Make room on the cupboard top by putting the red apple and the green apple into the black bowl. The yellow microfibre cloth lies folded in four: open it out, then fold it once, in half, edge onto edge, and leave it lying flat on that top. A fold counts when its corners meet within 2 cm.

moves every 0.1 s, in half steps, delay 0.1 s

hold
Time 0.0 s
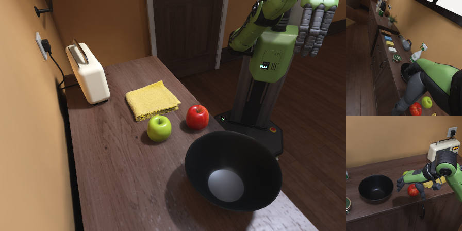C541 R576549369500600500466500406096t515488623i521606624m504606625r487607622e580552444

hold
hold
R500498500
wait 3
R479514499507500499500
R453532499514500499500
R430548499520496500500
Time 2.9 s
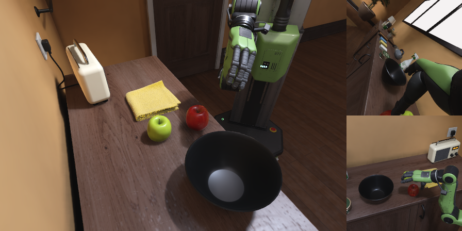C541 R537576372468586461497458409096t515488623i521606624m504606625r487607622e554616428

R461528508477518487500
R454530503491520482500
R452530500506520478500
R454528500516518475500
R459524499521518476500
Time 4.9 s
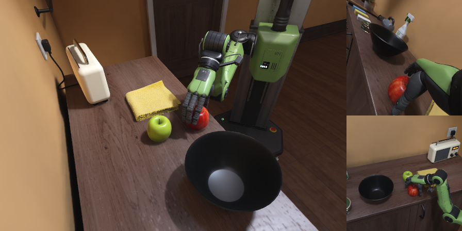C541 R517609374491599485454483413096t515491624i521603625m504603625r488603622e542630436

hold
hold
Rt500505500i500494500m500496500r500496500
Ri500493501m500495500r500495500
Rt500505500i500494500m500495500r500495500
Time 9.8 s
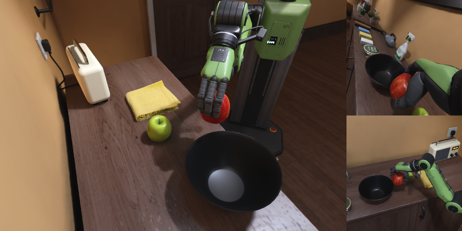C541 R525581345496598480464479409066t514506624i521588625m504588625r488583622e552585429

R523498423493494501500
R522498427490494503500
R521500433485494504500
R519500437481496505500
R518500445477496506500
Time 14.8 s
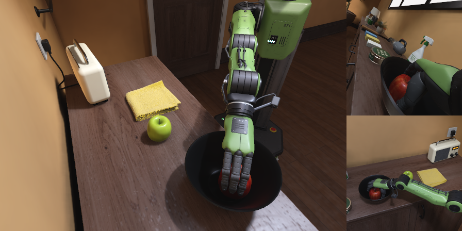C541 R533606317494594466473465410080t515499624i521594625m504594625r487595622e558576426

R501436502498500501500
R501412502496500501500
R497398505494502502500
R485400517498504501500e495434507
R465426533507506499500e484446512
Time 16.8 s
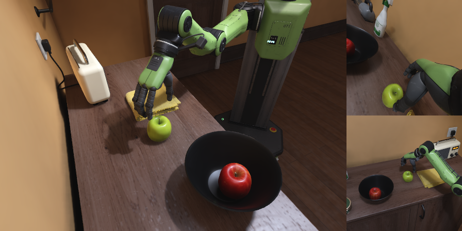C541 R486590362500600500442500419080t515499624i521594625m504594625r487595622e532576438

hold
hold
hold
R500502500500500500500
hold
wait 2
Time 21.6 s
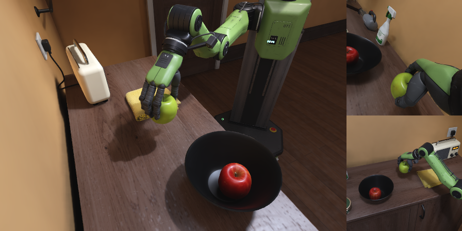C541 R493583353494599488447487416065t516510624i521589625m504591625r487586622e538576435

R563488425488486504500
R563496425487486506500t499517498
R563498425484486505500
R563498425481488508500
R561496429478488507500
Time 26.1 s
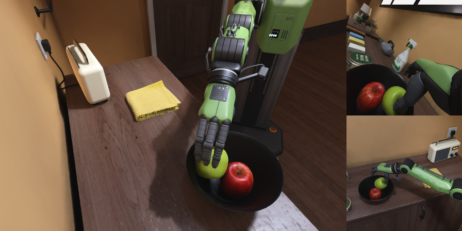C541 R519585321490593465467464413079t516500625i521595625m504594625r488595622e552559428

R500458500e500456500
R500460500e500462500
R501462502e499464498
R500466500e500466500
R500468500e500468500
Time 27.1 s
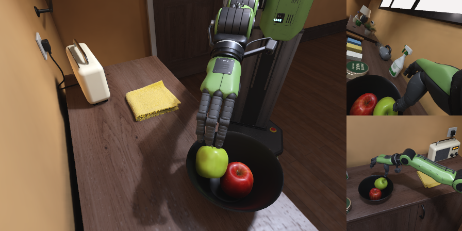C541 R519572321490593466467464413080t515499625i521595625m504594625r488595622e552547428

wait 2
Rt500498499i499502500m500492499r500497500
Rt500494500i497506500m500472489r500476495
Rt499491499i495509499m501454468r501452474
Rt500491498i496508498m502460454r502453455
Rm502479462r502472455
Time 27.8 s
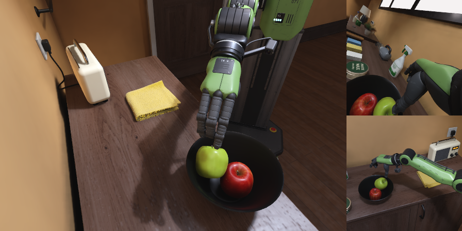C541 R519572321490593466467464413072t515492624i517603625m505555604r489556607e552547428

Rm501495481
Ri499503499m501499494
Rm500500498r500500494
hold
hold
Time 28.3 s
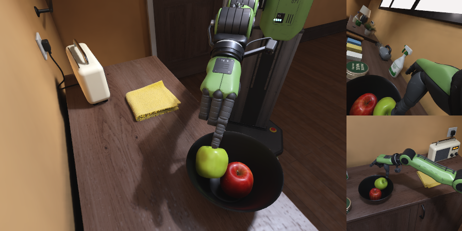C541 R519572321490593466467464413071t515488623i515605624m506543575r490540568e552547428

R489498521508504497500t500513502i500493502
R478498543515506493500t500518502i500489502
R467498559517510492500t500516501i500488501
R465498568515512493500t500512500i500489500
R462500578512514493500t500512500i500490500
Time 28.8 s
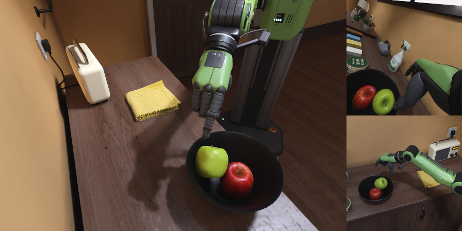C541 R514572330493597475461474412048t515505625i515593626m506544574r490540566e548559430

R460504582509514495500t500514500i500489500
R457510587506516498500t500513500i500489500
R455518591506518498500t500510500i500489500
R453526593508520497500t500508500i500488500
R454534590508520497500t499500500i500493500
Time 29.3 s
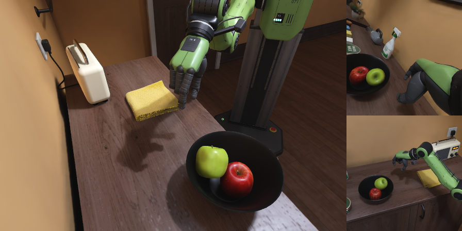C541 R503575353493598482448481417022t515523625i515576626m506544574r490540566e540577438

R455538589509522498500t500504499i500493499m500500499r500501499
R455540589510522497500t500502500m501500500
R454540587512522499500t500505499i500494499m500500499
R452542588514522499500t501509498i501490498m500500498r500500498
R454542587514522499500t500501500i499500500m499500500r500500501
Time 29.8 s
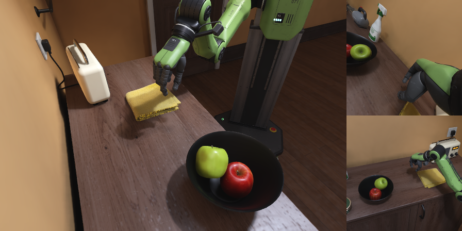C541 R492585377492599492432489428012t515528624i516566625m507543573r490541565e531590450

R455540589514524499500t500506499i500496499m500500499r500500499
R455540589514524499500t499496501i499504501m500500502r500500501
R457538585516522500500t500503500i500497500m500500501
R463534572513520500500t500496501i500503501
R470526556510516500500
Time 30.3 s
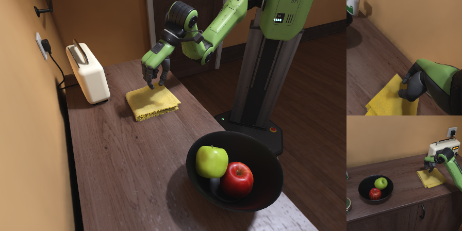C541 R480595400493600506418497442007t515531624i515563625m506543574r490541565e523597464

R485514532507508499500
hold
hold
hold
R493524501501498502500
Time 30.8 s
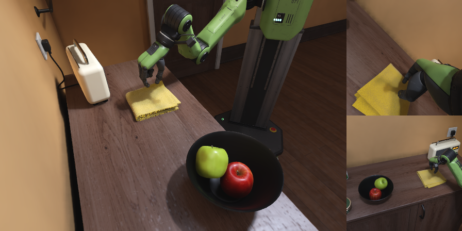C541 R477598406493599510415500447011t515528624i516565625m506543574r490541566e522597466

R487548500502498503500
R487560500502496503500
R492554499502496503500
R496546498502496503500
R499534498501496502500
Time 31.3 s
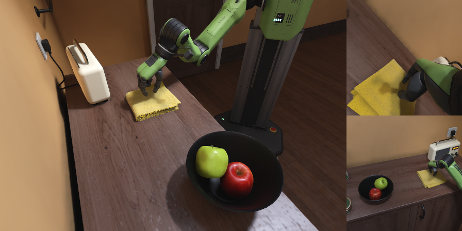C541 R475610406491599512417499445011t515528624i516565625m506543574r490541566e523603471

R500520500
hold
Ri499501500
Rt500499500
R503502498
R516502485496498498500
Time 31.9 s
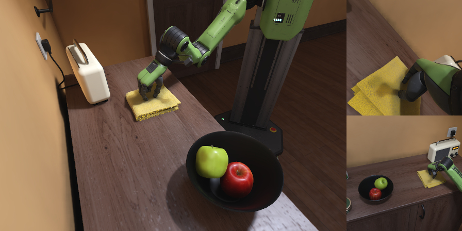C541 R475613406490599512417499444011t515528624i515565625m506543574r490541566e524604472

R532500470491498495500
R543500458489498493500i500501501
R547500453488496491500
R549502452487496490500
R550502450487498490500
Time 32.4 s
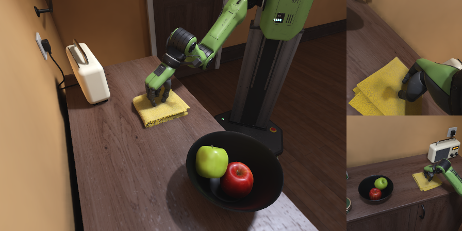C541 R485613395496600503419498442011t514528624i515566626m506543574r490541566e530606466

R550502450487498490500t501498501
R550502450487496490500
R549502452488496491500
R549502452487496490500
R550502450487498490500t501498500
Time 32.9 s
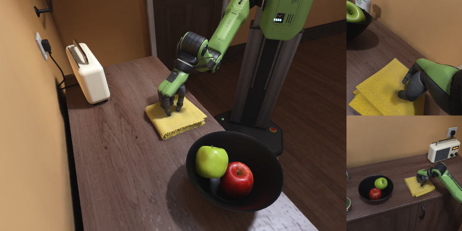C541 R498613382505600491420499439011t515528625i515566626m506543574r490541566e537606459

R549502452487496490500i499501499
R542502459489498493500
R532502470491498495500
R518502484
hold
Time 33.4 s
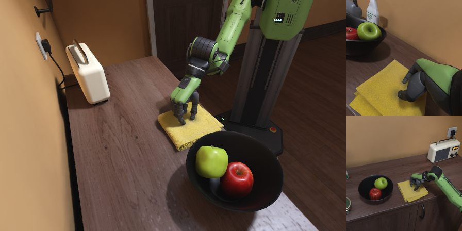C541 R508613373511598483422498438012t515527624i515565625m506544574r490541566e543607455

R502502499t500503500i500499500
Rt501508498i501495499m500500498r500500498
R502496499t501512497i502490498m500500497r500500497
R505474496500498500500i501492498m500500497
R514450492500494500500t500504499i500497499m500500497r500500497
R543444477500488497500t499499501i499502501m500500497r500500497
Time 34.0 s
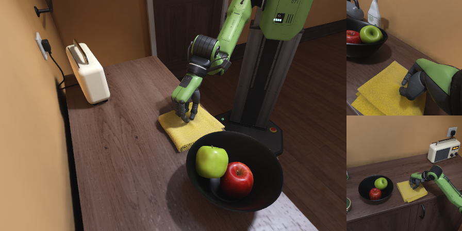C541 R509608372511598483423498437000t516539622i516557623m506544570r490541562e543605453

R570452466501482494500t499489503i499509503m500499503r500500504
R574468462501482494500i499508502
R562484469501484494500m500500504
R536494482r500500501
Rm500501501
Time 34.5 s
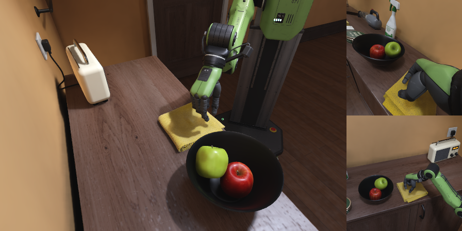C541 R525601365518597486432502427011t515528625i515565625m506543574r490541566e551600445

R503500498
hold
hold
R503502500
R510518500493504498500
R518536501485508497500
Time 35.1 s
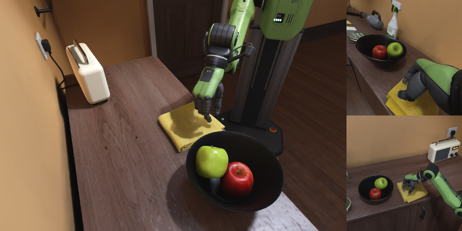C541 R526602364519597484431501427012t515528625i515566625m506544574r490540566e552601445

R518546501482508496500
R514544502483508495500
R508540501486508496500
R504534502488506497500
R501520502493504498500
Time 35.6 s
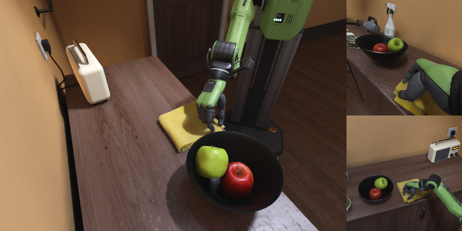C541 R529613364520593469426494433012t515528625i515566625m506544574r490540566e556612454

hold
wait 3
R500502500t500500499
R500504500
hold
hold
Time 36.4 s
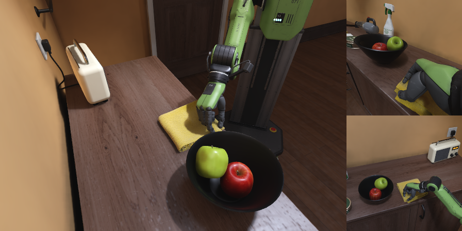C541 R529614364521592468426493433012t515528624i515566625m506544574r490540566e556613454

hold
hold
Rt500500501
Ri499499500
hold
hold
hold
hold
Rt499499500
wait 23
Ri501500500
hold
hold
hold
Rt500499499i499500500
hold
hold
hold
Rt500499501
hold
hold
hold
Rt499500500
hold
hold
hold
R499502498
hold
hold
Ri499501500
Rt500501500
hold
hold
hold
Rt500500501
hold
hold
hold
hold
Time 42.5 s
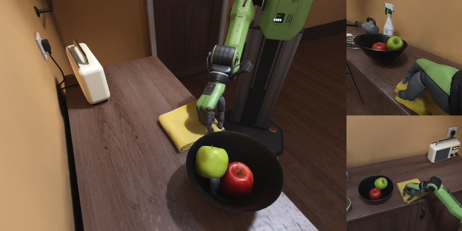C541 R529614364521592468426493433011t515528624i515566625m506544574r490540566e556613454

hold
Rt500500499
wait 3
Rt500499500
R499500498501498502500
R498488497505492506500
R496476495511484511500
R495470494517480515500
R494468492517478515500
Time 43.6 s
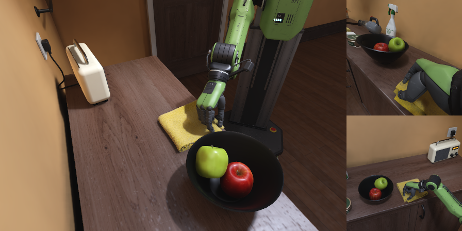C541 R528611364517595475432493427012t515527624i515566625m506544574r490540566e555609450

R493468491517478515500i500499500
R490468490515478516500
R488470491514478514500
R485472491514478514500
R485472491515478513500
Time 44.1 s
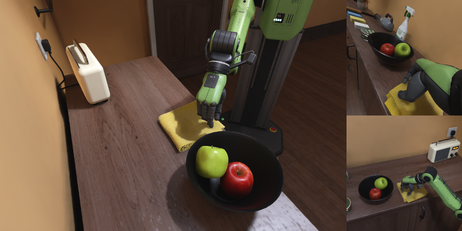C541 R525603362507599491448496414012t515527624i515566625m506544574r490540566e552598443

R485474491513478513500
R491482495509486508500t500501500
R496494498
hold
hold
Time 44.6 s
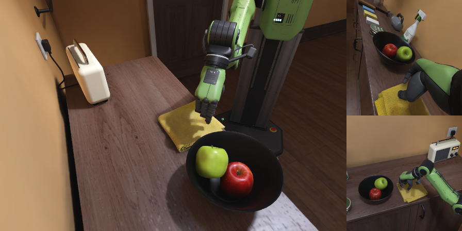C541 R523599361500600501459501409011t515528624i515565625m506544574r490540566e550592440

hold
hold
hold
hold
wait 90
R507510505493510495500
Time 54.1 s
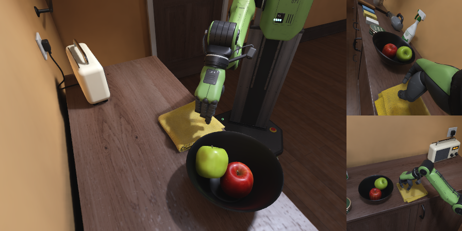C541 R523599361500600500459500409011t515528624i515565625m506544574r490540566e551592440

R515522509487518490500
R517530512486522486500
R517528512485524484500
R514528512483524485500
R513530510483522485500
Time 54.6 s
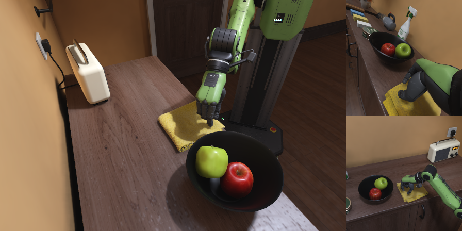C541 R526605363510599488444495417011t515528624i515565625m506544574r490540566e553603446

R510532510485522484500
R508532507485522484500
R504530505483520485500
R501526504486518488500
R501516504492510493500
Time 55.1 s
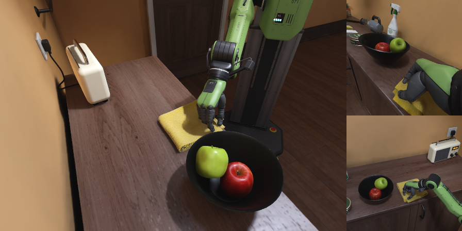C541 R529613364519594470428493431011t515528624i515566625m506544574r490540566e556612454

R501506502498504497500
hold
Rt499499500
Rt500503500i501496500
Rt500504500i501495500
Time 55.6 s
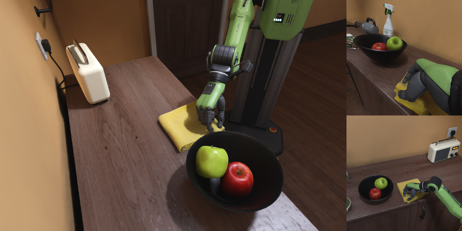C541 R529614364520592468426493433010t515529624i515565626m506544574r490540566e556613455

Ri501494500
Rt500504500i500494500
Ri500494500
Rt500504500i501493499
Rt500504500i501492499
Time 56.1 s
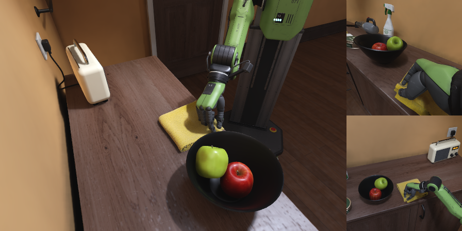C541 R529614364520592468426493433003t516533624i516558626m506544574r490540566e556613455

Rt500505500i501493499
Rt500505500i501494500
Rt500506500i501493499
Rt500507499
Rt500508499i501493498
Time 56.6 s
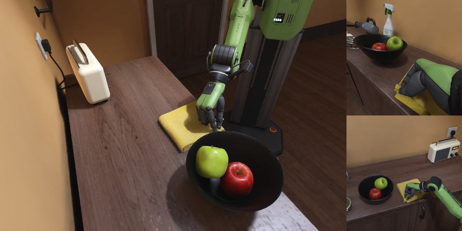C541 R529614364520592468426493433000t516536626i517553626m506544574r490540566e556613455

Rt500508498
Rt501515495i502488496m500500498r500500498
Rt501521492i503481492m500500497r500500497
Rt501523491i503479491m500500497
Rm500500497r500500497
Rm500500497r500500497
Rm500500497
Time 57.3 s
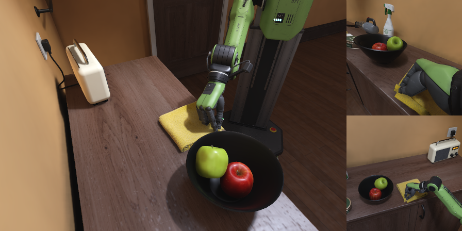C541 R529614364520592468426493433000t516537625i518553626m506544570r490541561e556613455

Rm500500497r500500497
Rm500500497
R499500498501498502500m500500497r500501497
R498490497508492507500m500500497
R496478495514484512500m500500497r500501498
R497470492515480513500m500501498r500501499
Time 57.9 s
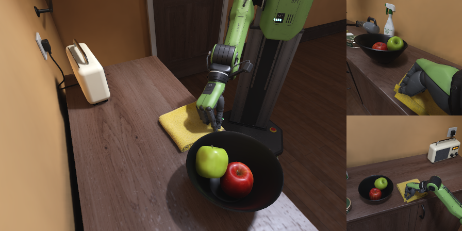C541 R528612364519594472429493430000t517537625i518553626m506544565r490541557e555610452

R494468492515478516500r500501499
R491468492515478516500m500501499r500501499
R490468490515478516500
R488470491515478513500
R487472490515478513500
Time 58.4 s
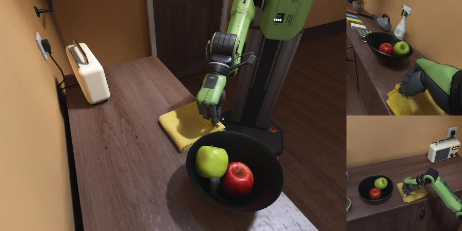C541 R526605363509599488445495417000t517537625i518552626m506545563r490543556e552600444

R485472491514478514500
R485474491513480513500
R491484495509486508500
hold
hold
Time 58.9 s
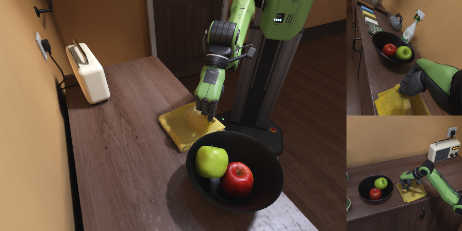C541 R522599361500600500459500409000t517537625i518552626m506545562r490543556e550593440

hold
hold
hold
R485484494494508499500
R466468486488516497500
R447462478483522498500
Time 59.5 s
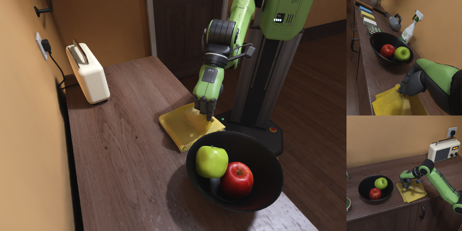C541 R519596360501600496454497411000t517537625i518552626m506545562r490543556e549591440

R433468473479524499500
R425474470478526497500
R422482469476526496500t500522492
R422492469478526494500
R422506469479524493500
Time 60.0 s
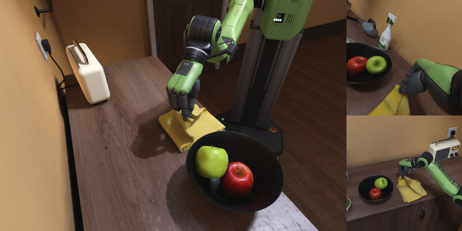C541 R500590351501597477435483426000t517537625i518553626m506545562r490543556e541583440

R422520469478524492500
R425532470480524490500
R432540475480522490500
R441544477480518490500
R452550484481516492500
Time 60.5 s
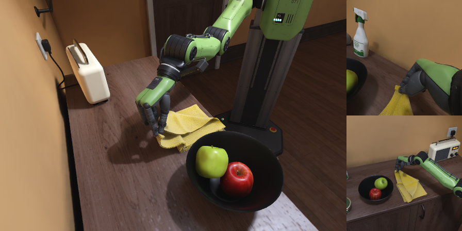C541 R482598343503591460420478444000t516537625i518553626m506545562r490543556e535574440

R462550487481514492500
R467552490478512494500
R472550494473512498500
R478548497471510502500
R483538498472506504500
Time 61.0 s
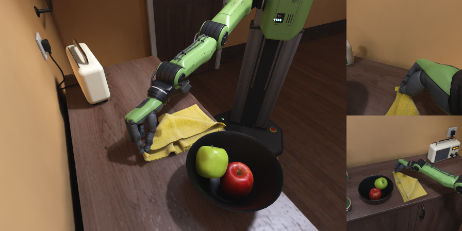C541 R474611339501581441414471459000t516538625i518553626m506545562r490543556e533572440

R492520499482504504500
R497506500
hold
hold
hold
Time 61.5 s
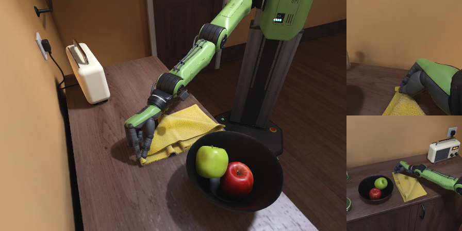C541 R472613339499576435413467463000t516538625i518553626m506545562r490543556e533574441

Ri502480491
Rt500514495i501487495m500499503r500499502
Rt499500498i498501499m500498507r500499505
Rt499491499i498511499m500500508r500500507
Rt499490499i498513499m500500509r500500507
Rt500490500i499513499m500500505r500499505
Rt500495500i499505500m500499503r500498504
